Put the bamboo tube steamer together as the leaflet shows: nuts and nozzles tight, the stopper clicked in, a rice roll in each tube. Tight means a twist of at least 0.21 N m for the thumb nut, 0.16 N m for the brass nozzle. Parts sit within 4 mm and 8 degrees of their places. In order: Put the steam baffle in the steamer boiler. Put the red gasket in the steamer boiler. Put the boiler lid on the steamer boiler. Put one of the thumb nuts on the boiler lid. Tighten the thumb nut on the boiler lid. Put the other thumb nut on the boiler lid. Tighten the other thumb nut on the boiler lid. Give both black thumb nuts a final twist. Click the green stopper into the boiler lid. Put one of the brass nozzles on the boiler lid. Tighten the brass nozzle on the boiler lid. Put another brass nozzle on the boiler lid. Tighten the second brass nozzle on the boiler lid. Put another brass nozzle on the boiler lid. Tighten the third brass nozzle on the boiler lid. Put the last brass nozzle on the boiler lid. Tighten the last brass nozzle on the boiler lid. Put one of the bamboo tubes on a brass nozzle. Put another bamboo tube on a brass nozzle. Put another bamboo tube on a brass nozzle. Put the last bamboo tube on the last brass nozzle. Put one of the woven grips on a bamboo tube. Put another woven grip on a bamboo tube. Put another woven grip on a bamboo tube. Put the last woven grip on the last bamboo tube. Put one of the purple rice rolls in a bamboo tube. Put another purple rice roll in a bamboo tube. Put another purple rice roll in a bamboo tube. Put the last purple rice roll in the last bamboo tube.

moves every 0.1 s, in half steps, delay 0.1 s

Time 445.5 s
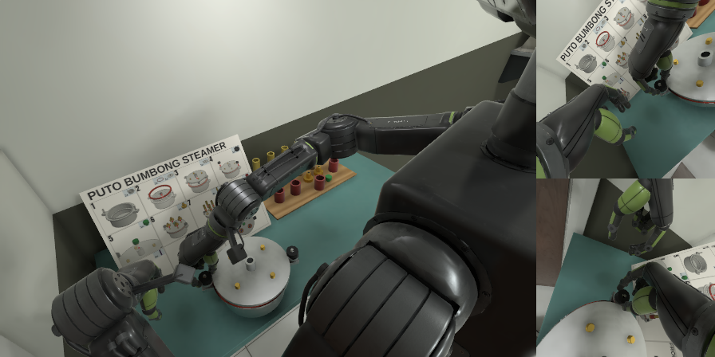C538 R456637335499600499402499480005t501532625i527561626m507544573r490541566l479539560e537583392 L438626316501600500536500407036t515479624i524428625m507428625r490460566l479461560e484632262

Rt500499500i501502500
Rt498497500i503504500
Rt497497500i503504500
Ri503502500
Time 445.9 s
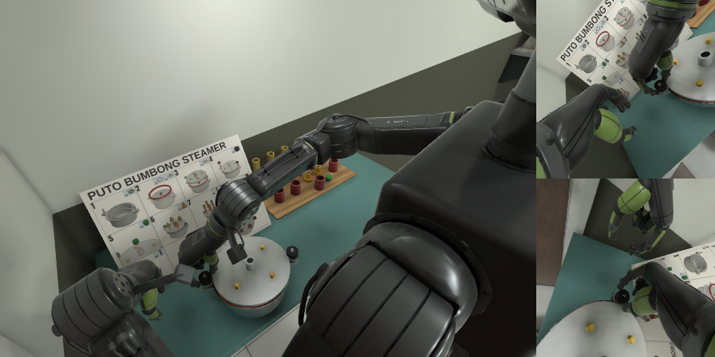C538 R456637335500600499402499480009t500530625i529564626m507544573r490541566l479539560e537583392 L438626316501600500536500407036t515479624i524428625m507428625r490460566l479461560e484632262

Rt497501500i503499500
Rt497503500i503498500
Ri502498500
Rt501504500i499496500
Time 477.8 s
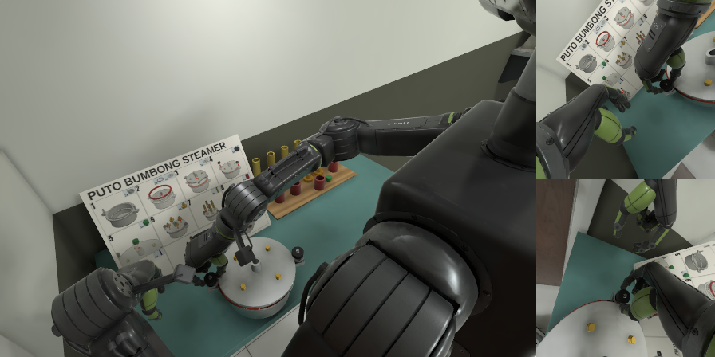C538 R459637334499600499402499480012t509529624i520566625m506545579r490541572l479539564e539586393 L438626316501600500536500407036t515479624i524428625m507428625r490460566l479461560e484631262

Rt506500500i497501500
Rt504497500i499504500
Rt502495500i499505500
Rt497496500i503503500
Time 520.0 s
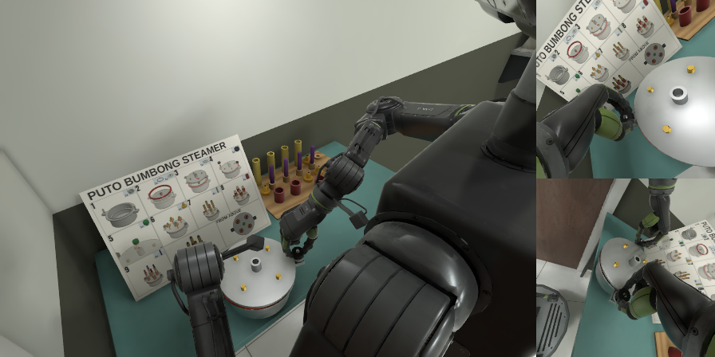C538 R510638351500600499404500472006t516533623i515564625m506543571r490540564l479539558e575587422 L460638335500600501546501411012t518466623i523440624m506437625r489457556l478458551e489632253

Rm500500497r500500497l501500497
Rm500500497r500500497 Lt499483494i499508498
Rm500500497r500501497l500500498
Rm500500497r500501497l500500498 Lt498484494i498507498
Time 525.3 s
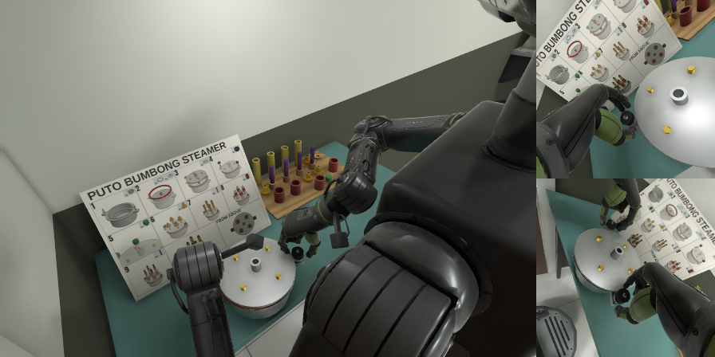C538 R510638351499600499404500526024t514520624i515574626m506545570r490540564l478540556e567596414 L460637335500600500546500411039t516480624i524427625m506426625r490460563l478460556e489632254

R502498498500484500500 L502498498r500500501
R500498498500470500500m500500501 L500500496
R502498500500448500500 L500500498
R502500500500430500500 L500498500
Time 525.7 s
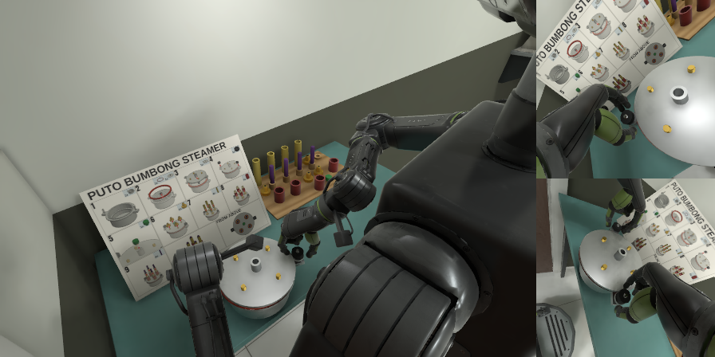C538 R510638350500600499401500515024t515520625i515574626m506544574r490540566l479539559e569595416 L459638334500600500546500411039t515480624i523427625m506426625r490460566l479461560e489631253

R502500500500424500500e534444536
R504500500498434500500
R504500500498462500500
hold
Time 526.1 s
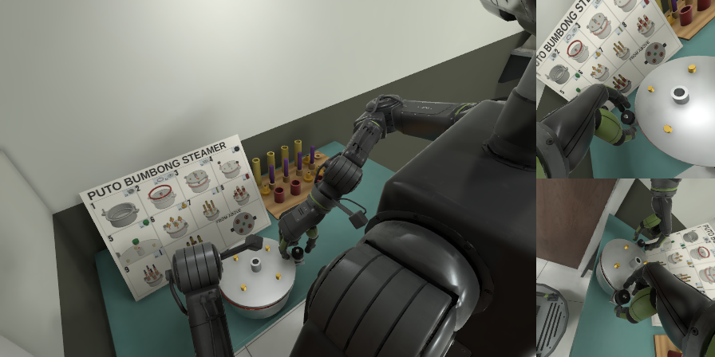C538 R510638351500600499406500465024t515520625i515574626m506544574r490540566l479539559e575584423 L459638334500600500546500411039t515480624i523427625m506426625r490460566l479461560e489631253

R504500498500498500500
hold
Li500499500
Lt500495500i500501500m500503499r500500499l500500499
Lt500500501i500499500m500501500r500500501l500500499
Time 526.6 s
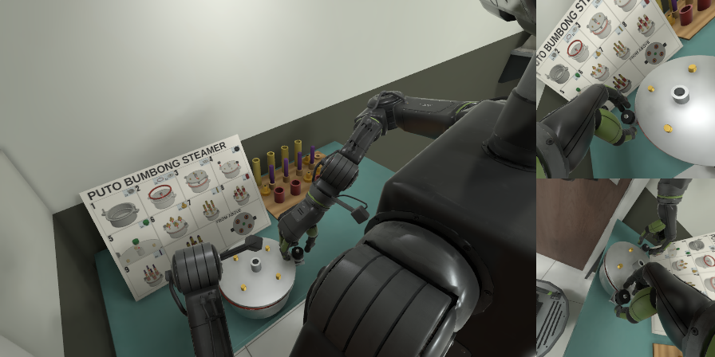C538 R510638350500600499409500459024t515520625i515574626m506544574r490540566l479539559e576583423 L459638334500600500546500411039t515480624i523427625m506426625r490460566l479461560e489631253

Lt500496500i500502500m500502500r500500499
L504498500t500501500i500499500m500499500r500500501l501500500
Lt500495499i500502500m500502499r500500499
Lt500496500i500504500m500505500r500500501
Li500511500m500510500
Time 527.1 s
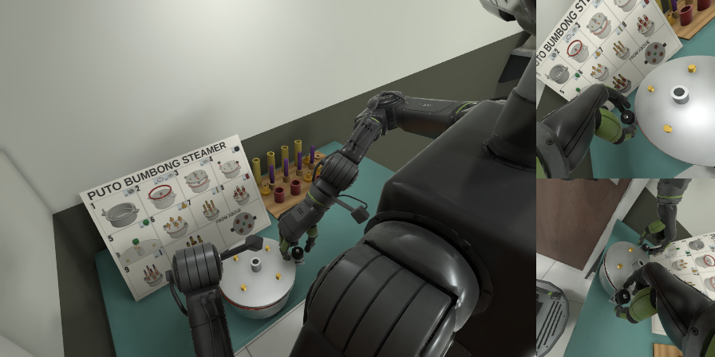C538 R510638351500600499408500460024t515520625i515574626m506544574r490540566l479539559e576583423 L459638334500600500546500411035t515477624i523427625m506428625r490460566l479461559e489631253

Lt500497501m500504501
Lt499497500i500504500m500505500
Lt499495500i500503500
R502498498 Lt500496499m500503499r500500499
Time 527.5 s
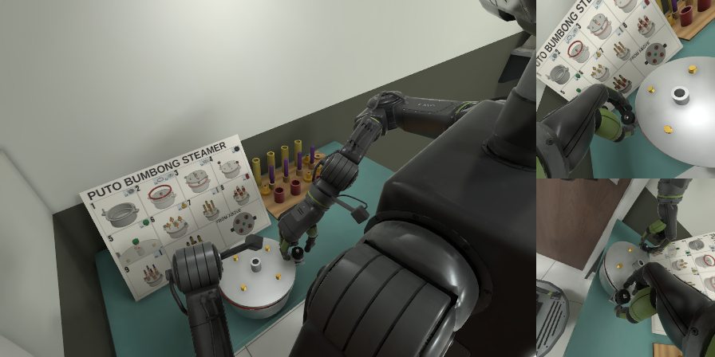C538 R510638351500600499408500460024t515520625i515574626m506544574r490540566l479539559e576583423 L459637335500600501546500411024t515473625i524435625m506434626r490460567l479461559e489631253

Lt501492498i499505499m500504498r500499498l500500499
Lt501488497i498507498m500507498r500500497l500500497
Lr500500497
Rt501502500i500498500 Lr500500497
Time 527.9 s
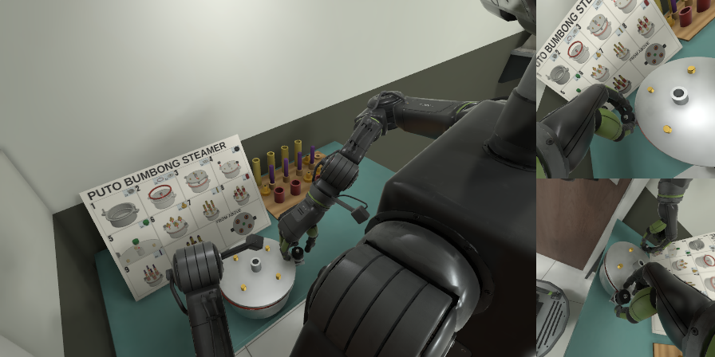C538 R510638350500600499408500460024t515520625i515574626m506544574r490540566l479539559e576583423 L460637335500600501546500411017t517469624i524438625m506435625r490460565l479461558e489631253

Rt501507499i500494499m500500499r500500499l500500499 Li499504499r500500497l501499498
Rt501502500i500498500m500500501r500501500l500499500 Lm500506498r500500497l501499498
Rt500507499i500493499m500500499r500500499l500500499 Lr500500497l501499498
Rt500505500i500495500m500500501r500500501l500500501 Lt498494498r500500497l500500498
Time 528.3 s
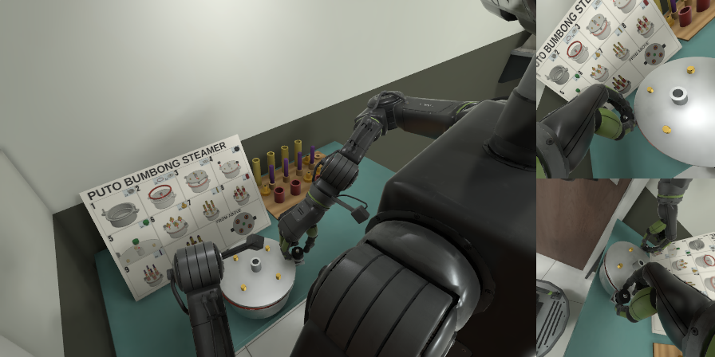C538 R510638351500600499408500460018t515524624i515570625m506544574r490540565l479539559e576583423 L460637335500600501546500411014t517467624i523440624m506436625r490460561l479460555e489631253

Rt500501500i500499500 Ll500500498
Rt501507498i501494498m500500499r500500499l500500499 Lt498495499i500502500r500499498l500500498
Rt501515496i502486496m500500497r500500497l501500497 Lt498496499m501505499l500499498
Rt501518495i502483495 Ll500499499
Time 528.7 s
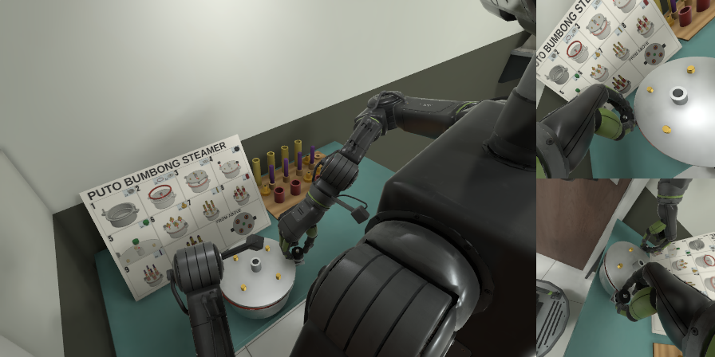C538 R510638351500600499408500460013t516527624i516566625m506544574r490540565l479539559e576583423 L460638335501600501546500411014t517467624i524440625m506437625r490459558l479460552e489631253

R502498500t501517495i502483495m500500497r500500497l501501497 Lt498497499m500504499r499498500
Rt501518495m500500497r500500497 Lt498498500i499501500r499499501l500500501
Ri502483495m500500497l500500498 Lt498499500m500503499r500500502l500501502
Rt501519494m500500497r500500497l500500498 Lt498500500i499500500r500501503l500501503
R502498500500502500500i503482494m500500497l500500498 Lt498501500m500502499r500501503l500501503
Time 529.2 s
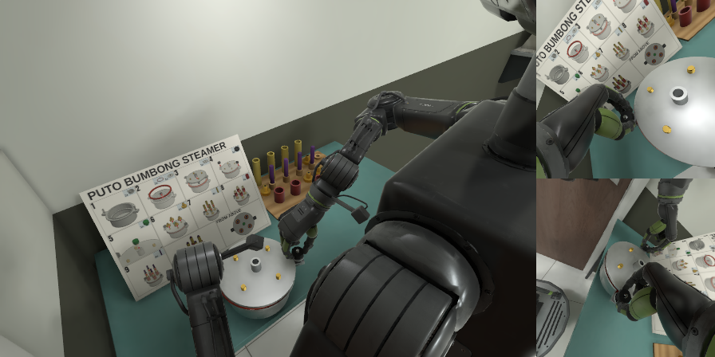C538 R510638350500600499409500460011t516529624i515565625m506544569r490540561l479540555e576583423 L460637335500600501546500411015t517468624i523439625m506436626r490458558l479459553e489631253

R502498500500508500500i503481494m500500497r500501497l500500498 Lr500501503l500501503
R502498500500516500500m500500497l500501498 Lt498501500r500500503
R502498500500518500500 Lr500500502l500500502
R500498502500518500500m500501498r499501498 Lr500500502
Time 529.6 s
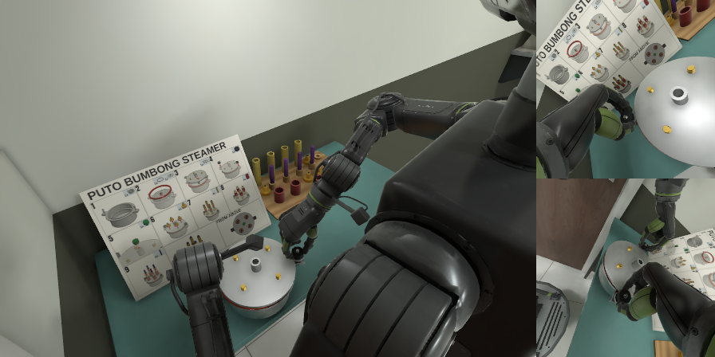C538 R510638350500600499406500465011t515529624i515565625m507544565r490541558l479540552e576585423 L460638335501600501546500411016t517468624i523439625m506436626r490459562l479461556e489631253

R500498502502520500500 Lt498500500i500501500
R502498500502520500500t504519494m500501498l500501499 Lt498499500
R502498500500520500500 Lr500500499
R502498502500520502500r500502499l500501499 Ll500500499
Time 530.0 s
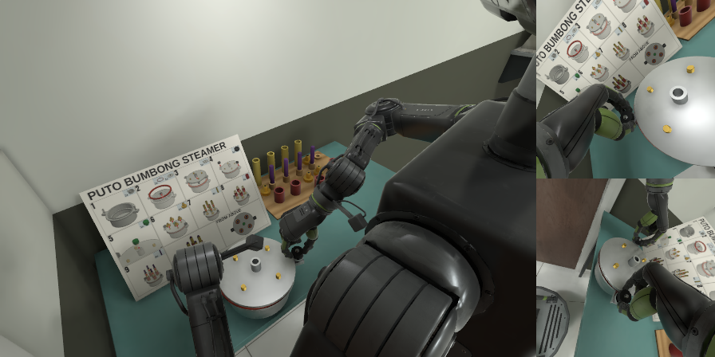C538 R510638350500600499402500478011t513529624i515565625m506545563r490541557l479541551e574588421 L460638334501600501546500411016t517469624i523439626m506436626r490459564l479460557e489631253

R502498502500520500500
R502498500500520500500e488506493 Lt498500500
R502498500502520500500 Ll500500501
R504498502502518500500t507519494 Lr500500501
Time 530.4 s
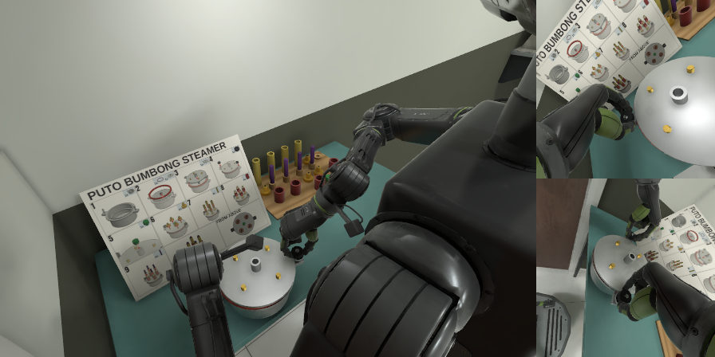C538 R510638350500600498400499492011t513529624i515565625m507545562r490543556l478542550e573590420 L460638334501600501546500411016t517469624i523439626m506436626r490459563l479460557e489631253

R504498502500512500500 Lt498501500
R504498502500508500500
R504498502500508500500 Lr500500501
R504498500500508500500 Lm500501500l500500501
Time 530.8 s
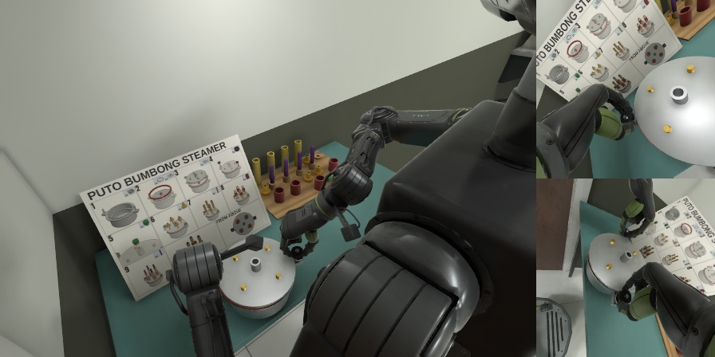C538 R509638350499600499400499502011t514529624i515565625m507545562r490543556l478542550e571592418 L460638334501600501546500411017t518469624i523439626m506436626r490459564l479460558e489631253

R504498500500508500500
R504498502500506500500
R504498502502506500500 Li500500499
R504498502502508498500
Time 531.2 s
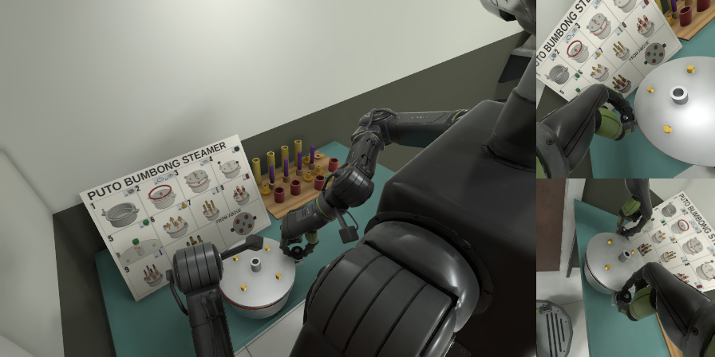C538 R509638350499600499400499507011t514530624i516565625m507545562r490543556l478542550e570593418 L460638334501600501546500411017t518469624i523439626m506436626r490459565l479460559e489631253

R504498502500508498500
R504498502500506500500 Lt498499499i500501500m500502499
R504498502500506500500 Lt498496499i500503500m500503499r500500499l500500499
R504498502500508500500 Lt498495499m500504499r500500497l500500498
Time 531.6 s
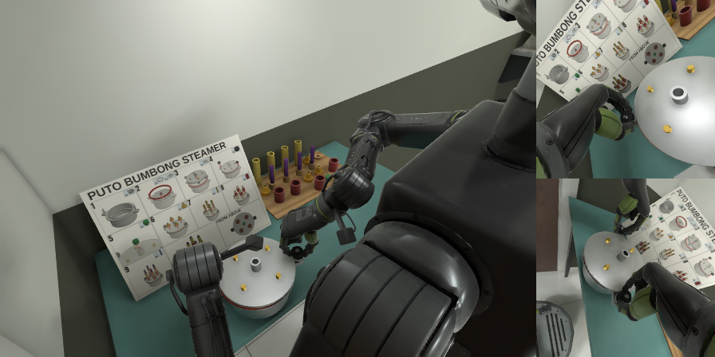C538 R509638350499600499401500511011t515530624i516565625m507545562r490543556l478542550e569594417 L460638334501600500546500411017t518469624i524438625m506436626r490459565l479460559e489631253

R504498502500508500500 Lt498494498i499504499
R504498502502506500500 Li499503499r500500497l501499498
R504498502502506500500 Lt498497499i499502499r500500497l501499498
R504498502500508500500 Lt498498500m500503499r500499498l500500498
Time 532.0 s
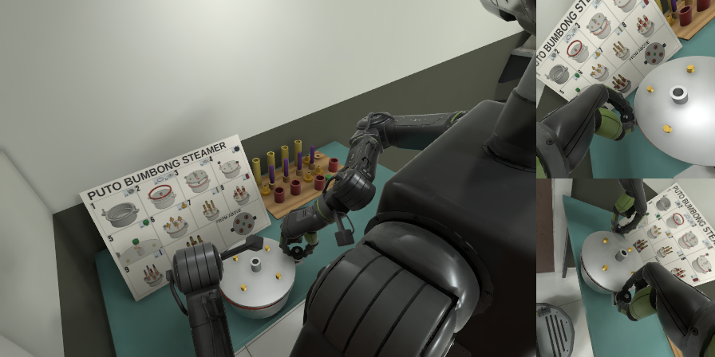C538 R509638350499600499401499516011t515530624i516565625m507545562r490543556l478542550e569595416 L460638334501600500546500411015t518468624i524439625m506436626r490459562l479460556e489631253

R504498502500508500500
R504498502500508498500 Lt498496499l500500499
R504500502500512498500 Lt498497499
R504500502500516500500
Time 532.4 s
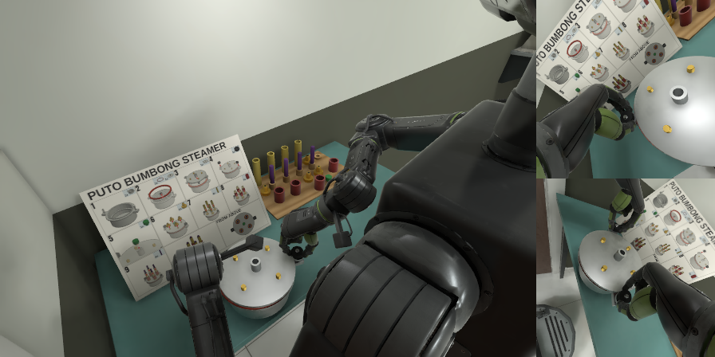C538 R509638350499600499402500521011t514530624i516565625m507545562r490543556l478542550e568596415 L460638334501600501546500411016t518468624i523439625m506437626r490459560l479460554e489631253

Lt498498499m500502499r500500501l500500501
R506498502 Li500502500
Lm500503499
Rt506518495 Lt498496499i500503499
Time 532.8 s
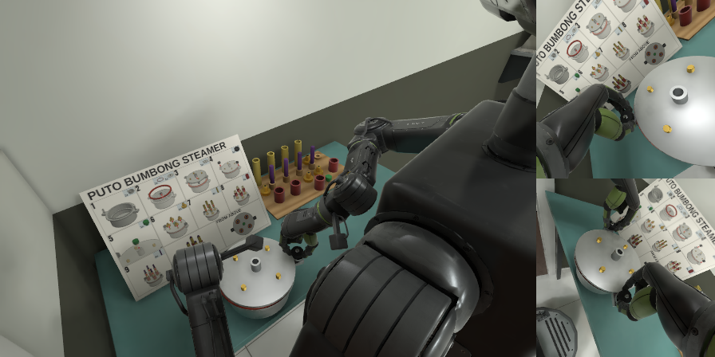C538 R509638350499600499404499527010t514530624i516565625m507545562r490543556l478542550e567597413 L460638334501600500546500411016t518468624i524439625m506436626r490459560l478460555e489631253

R504498500500500500500 Lt498494499m500504499r500500499l500500499
Lr500499498l500500498
hold
Lr500499498l500499498
R502498500500500500500
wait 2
Rt507518494
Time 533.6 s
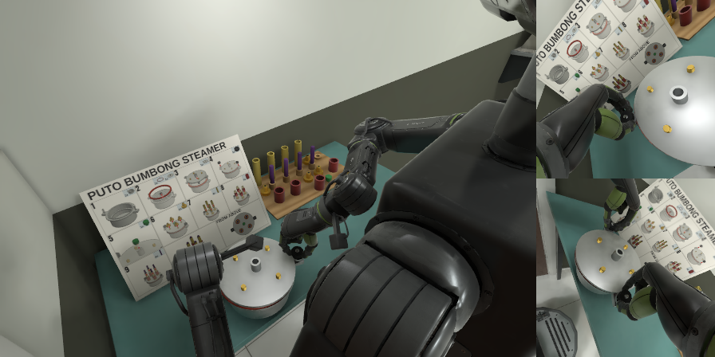C538 R509638350499600498404499527010t515529624i516565625m507545562r490543556l478542550e567597413 L460638334501600500546500411015t518468624i524439625m506437626r490457558l478459552e489631253

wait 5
Rt503509497i501491497 Lt498497499m500503499
Rt499500500i500499500 Lt498498499i499502500r500501501l501501501
Rt500498500i500502500 Lt498499499i499501500m500502499r500501502l501501502
Rt500496500i500504500 Lt498499500r500501503l501501503
Rt501492500i500507500m500499503r500499502l500499501
Rt500493500i499508500m500499506r500496503l501498505 Lt499496499i500502499m500503499
Ri500505500m500500507r500499505l500498504
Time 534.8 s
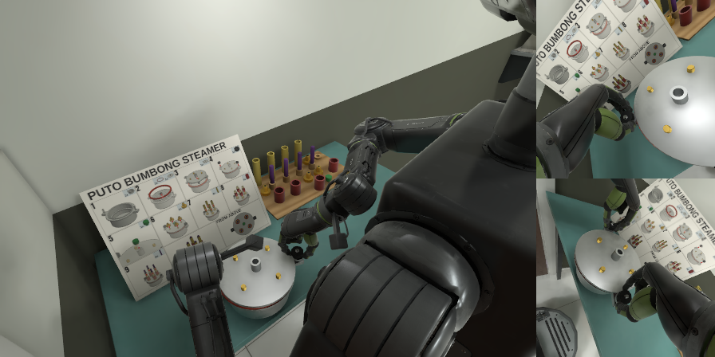C538 R509638350499600498404499527017t515525624i516569625m507545563r490543556l478542551e567597413 L460638334500600500546500411016t518469624i523439625m506437625r490459561l479460555e489631253

Ri500501500m500500506r500499504l501498504 Lt499497499m500502499l500500499
R502498502500496500500i500499500m500500506r500501505l500499504
R504500510502488498500l500499504 Lt498496499i499503499m500503499r500500499
R505500512502480500500r500501503l500500503 Lt498495499m500504499r500500498
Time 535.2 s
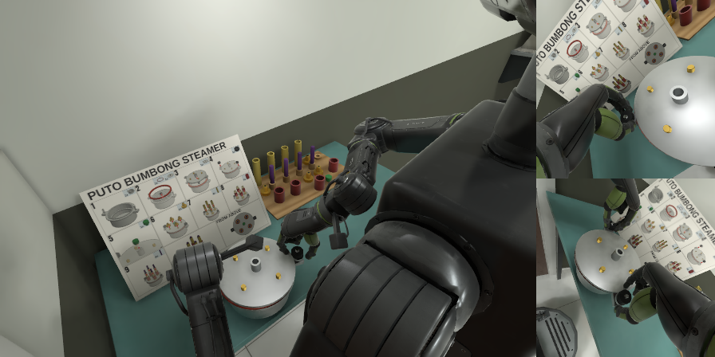C538 R509638350499600499403499526024t515520624i515573625m507544571r490541562l479539556e567597414 L459638334500600500546500411016t518468624i524439625m506436625r490459561l479460555e489631253

R504498506500476500500r500500502 Ll500499499
R502498500500480500500m500500501r500499502l501500501 L500500498m500505498r500499498l500499498
hold
Lt498496499i500502500m500504499
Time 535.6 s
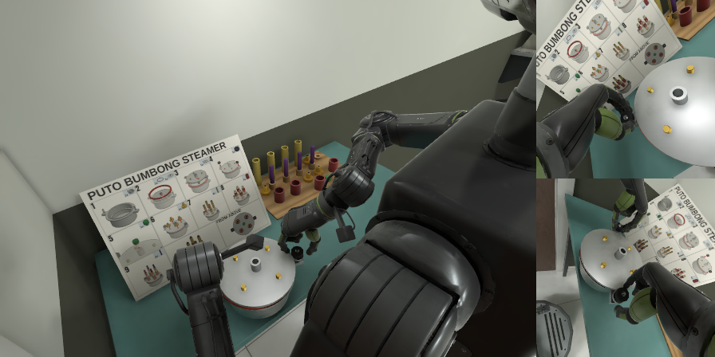C538 R510638352500600499401500511024t515520624i515573625m507544574r490541565l479539559e571594417 L460637335500600500546500411015t518468624i523440625m506437625r490458559l479459553e489631253

hold
R502498500 Lt498497499i500501500m500503499l500500501
Lr500501501
Lt497499499r500501502l501501502
Lm500502500
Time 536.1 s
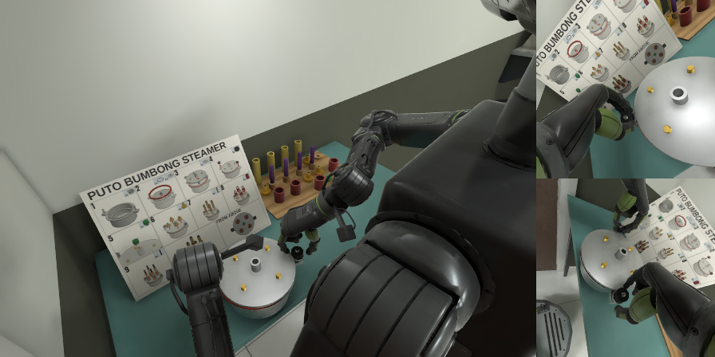C538 R510638352500600499401500510024t515520624i515573625m507544574r490540566l479539559e571594417 L460637335500600501546500411015t518468624i524440625m506437625r490458558l478459553e489631253

Lr500500502l501501502
R502500498 Lt498495499m500503499l500500501
Li499502499m500504498r500500499l500500499
Li499501499l500499498
Lr499499498
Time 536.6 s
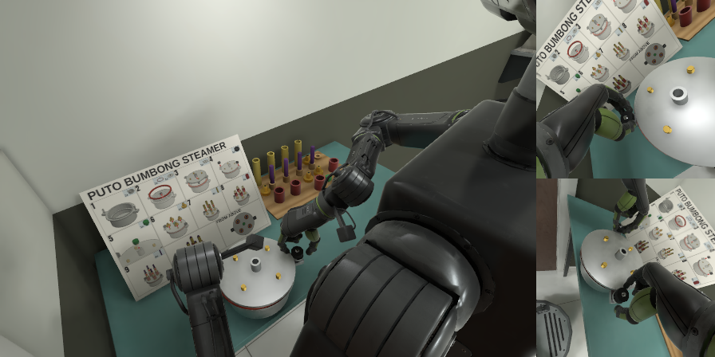C538 R510638352499600499401500510024t515520624i515573625m507544574r490540566l479539560e571594417 L460637335500600501546500411016t518468624i524439625m505436626r491459561l478460555e489631253

R500498498 Lt498494499i499502500r499499498
Lt498492498i499503500m501506499l500499499
Li499504499m501506498r500499498l500499498
Lt498493498i499503499m500505499r500499498
Lt498495499i499501500m500504499
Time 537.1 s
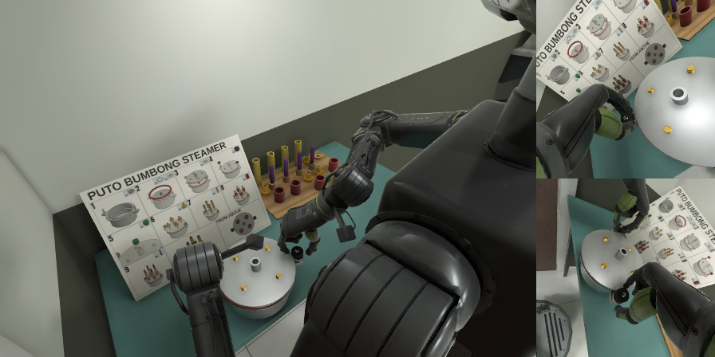C538 R509638352500600499401500510024t515520624i515573625m507544574r490540566l479539560e571594417 L460637335500600501546500411015t518468624i524440625m506437625r490457558l478458552e489631253

Lt497497499i499502500r500501500l501501501
Lr500501502l501501502
Lt497498499i500502500m500503499r500501503
Li500501500r500501503l501501502
Lr500501503l501501502
Lt498498500i499499500m501502499r500501503l501501503
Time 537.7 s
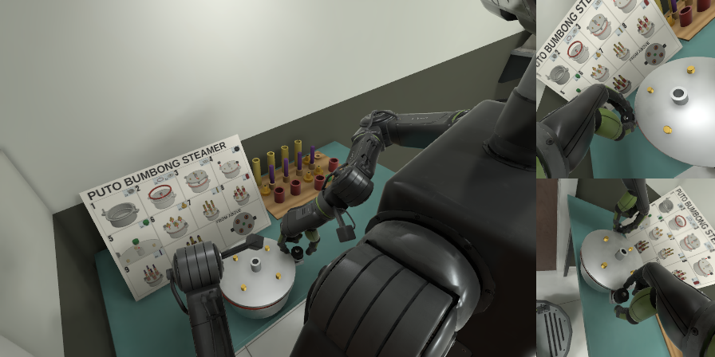C538 R509638352500600499401500510024t515520624i515573625m507544574r490540566l479539560e571594417 L460637335500600501546500411016t518469624i524440625m506437626r490458560l478459554e489631253

Li499501500
Lr500500502
Rt500502500i500499500 Ll500500501
R500498496t500509499i500492499m500500498r500500498l500500499 Lt497499499r500500501l500500501
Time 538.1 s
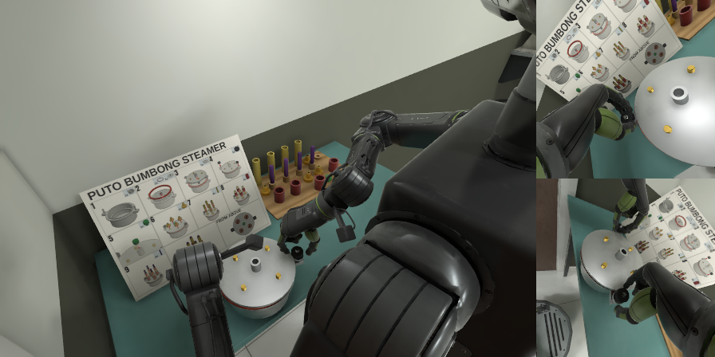C538 R509638352500600499401500510024t515520624i515573625m507544574r490540566l479539560e571594417 L459637334500600500546500411017t518469625i524439626m506436625r490459563l479461556e489631253

Rt500509500i500492500m500499500r499500500l500501500
Rt500510500i500490500r500500501 Lr500500501l500500501
Rt500501500i501500500r500500501 Lt498499500
Rt501511497i502490497m500500498r500500498l500500498 Lt498497499i500502499m500504499
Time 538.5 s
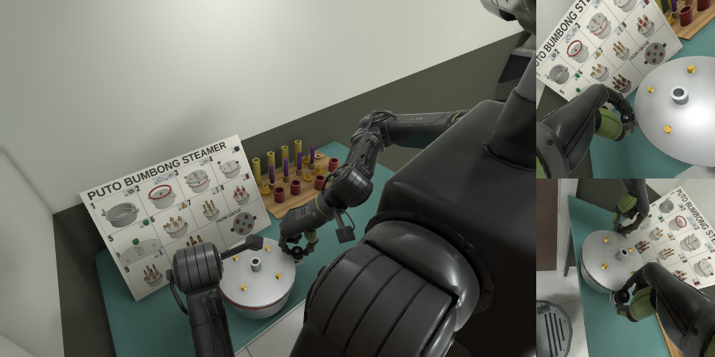C538 R509638352500600499401500510013t515526624i515566625m507543574r490540566l479539559e570594417 L459638334500600500546500411017t517470624i524439626m507437625r490459564l479461557e489631253

Rt502520494i503481494m500500497r500500497 Lt499496499r500500499l500500499
Rt502522493i503479493m500500497r500500497l501500497 Lr500500498
Rt502519494i502483494m500500497r500500497
Rt502512497i501490497m500500497r500500497l501501498 Lt499496499l500500499
Rt502513497i501488497m500500497r500500497l500500498 Lt499495499r500500499
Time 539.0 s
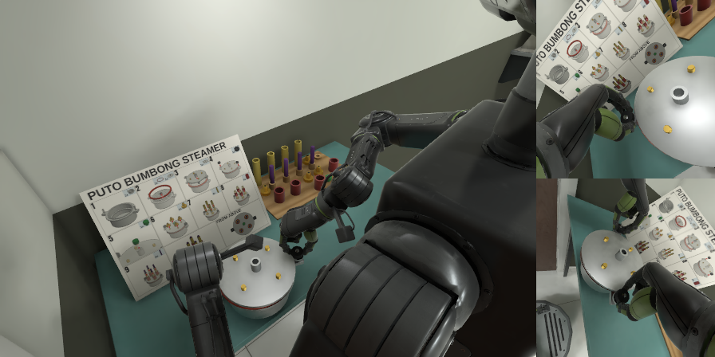C538 R509638352500600499401500511010t515529624i516564625m507543571r490540563l479540557e570594417 L459638334500600500546500411016t517469624i524439625m507437625r490459563l479461557e489631253

Rt502508498i501493498m500500497r500500497l500500498 Ll500499499
Rm500500497l500500498 Lm499504499r500500499
R502498498500504500500t502509498m500500497r500501497l500500498 Lt499496500
R502498498500510500500m500500497l500501498 Lt499497500
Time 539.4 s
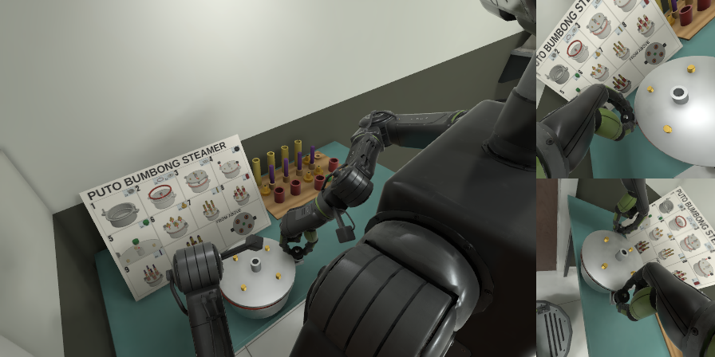C538 R509638352500600499401500510011t515528624i515564625m507543567r490540559l479540554e570594417 L459638334500600500546500411016t517469624i524439625m507437626r490459562l478460556e489631253

R502498498500516500500
R502498500500520500500t503511497i502490497m500501498r500501499l500501499 Lt499498499i499501500m500503499r500500501l501501500
R502498500500520500500t503513497i502488497r500501499l500501499 Ll501501501
R502498498500518500500t503514496i502487496m500502499 Lr500500502
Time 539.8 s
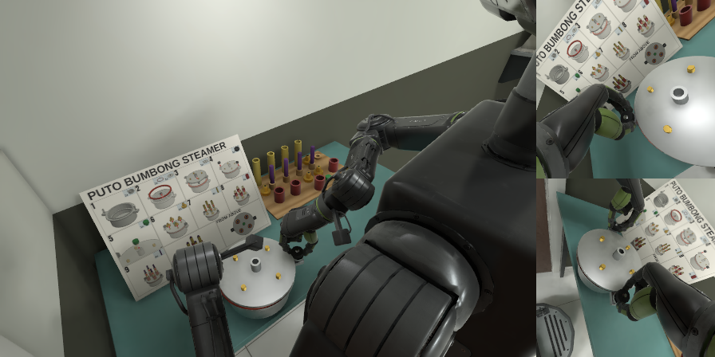C538 R509638351500600499402500521011t514528624i515564625m507543564r490541557l479541552e569596415 L459638334500600500546500411016t517469625i524439625m506437626r490459561l479460556e489631253

R502498498500518500500t504516495i502485495r500501499e483506489 Lt498499500l500500502
R502498500500520500500t505518494i502483494r500501499
R502498500502520500500t506520494i503481494 Lr500500501
R502498500502518500500t507521493i503481493
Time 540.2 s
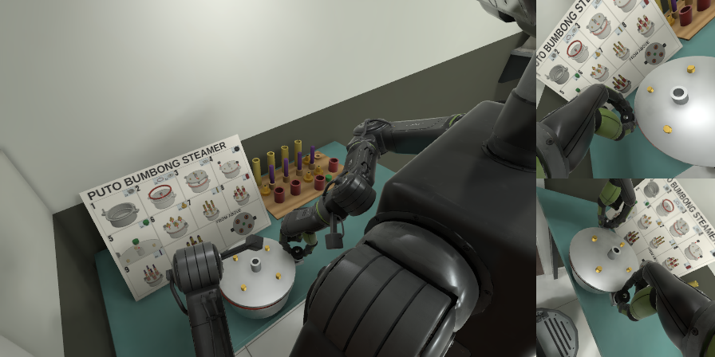C538 R509638351499600499406500534010t513529624i516564625m507545563r490542556l478542551e566598412 L459638334500600500546500411017t517470625i524439626m506437626r490459563l479460558e489632253

R502498500500518500500 Lr500500501
R502498500500520500500
R502498498500520500500 Lm500502500
R502498500500520500500 Ll500500501
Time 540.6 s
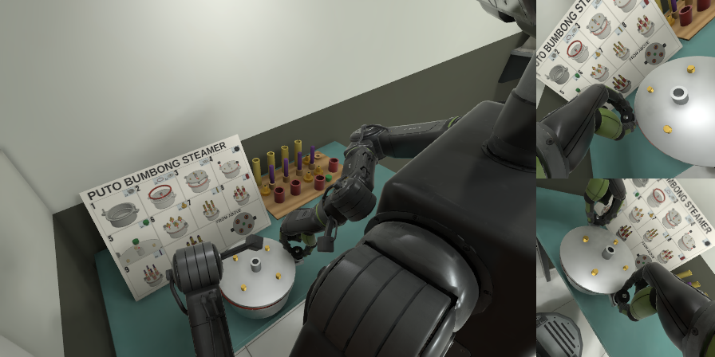C538 R509638351499600499412500547010t512529624i517563625m507545563r490543556l478542551e563601409 L459638334500600500546500411017t517470625i524439626m506437626r490459564l479460558e489632253

R502498500500516500500t510521493 Lm500502499
R502498500500512500500
R502498500500508500500
R502498500502508500500t512521493i501482494
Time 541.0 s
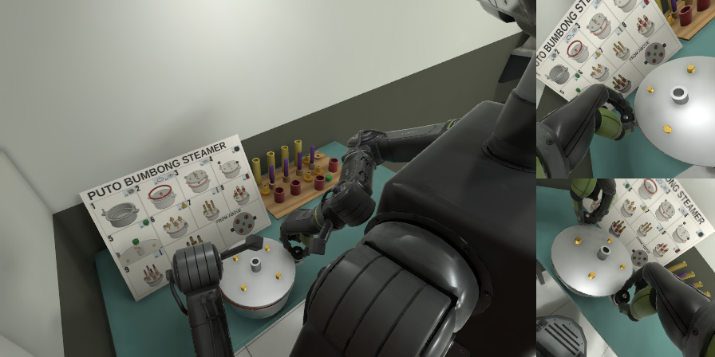C538 R509638351499600499417500556010t511529623i517563625m507545563r490543556l478542551e561603406 L459638334500600500546500411017t517469625i524439626m506437626r490459564l479460559e489632253

R502498498502508500500 Li500501500r500500501
R502498498500508500500
R502498500500508500500
R502498500500508500500e496496498
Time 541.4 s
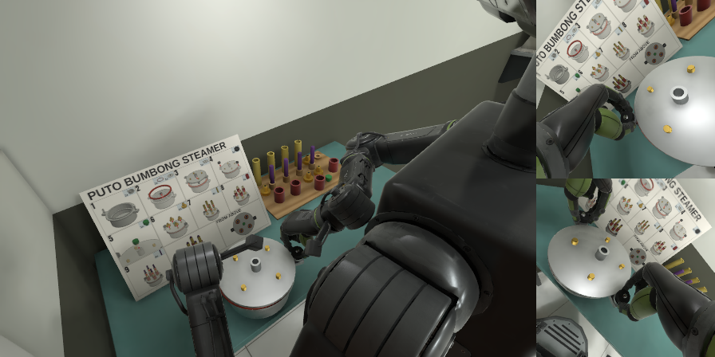C538 R509638351499600500420500560010t512529624i515563625m507545563r490543556l478542551e560604405 L459638334500600500546500411017t517469625i524439626m506437626r490459565l479460559e489632253

R502498500500508500500
R502498500500506500500t512522493i503483494
R502498500500506500500e492498498
R502498500500508500500
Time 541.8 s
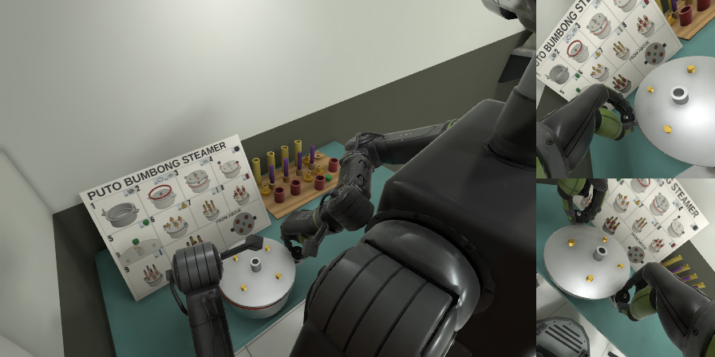C538 R509638351499600500423500564010t513529624i516563625m507545563r490543556l478542551e559603404 L459638334500600500546500411017t517469625i524439626m506437626r490459565l479460559e489631253

hold
R502498498500504500500
hold
hold
